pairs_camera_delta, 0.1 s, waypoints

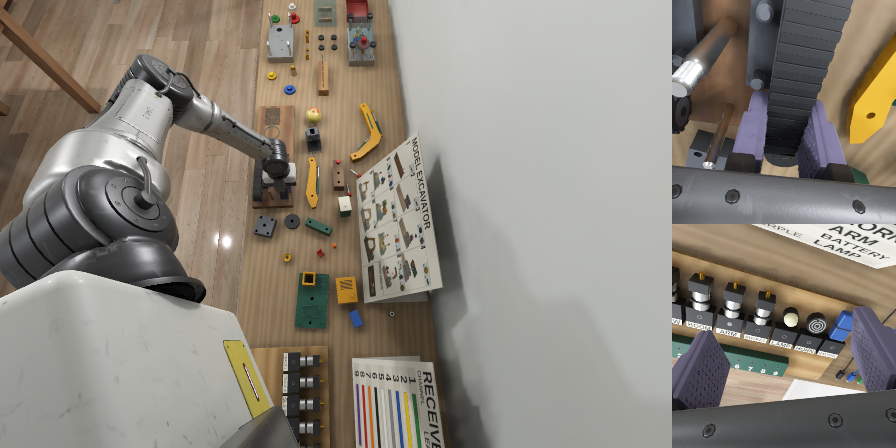R 30 555 565, -1 38 93, 50 80 -32, 94. L -170 -122 988, 0 36 93, 100 -4 2, 25. Base. Head 61 69. Camera 938, 0 -36 -93

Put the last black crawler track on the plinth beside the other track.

R: position x=+0 y=+0 z=+0 rotation rx=+0.1 ry=+0.0 rz=+0.0 | L: position x=-1 y=+2 z=+7 rotation rx=+0.5 ry=+0.2 rz=+0.4 grip=-11 | base forward=+0 left=+0 turn_left=+0.0 | head pan=-0.1 tilt=+0.0
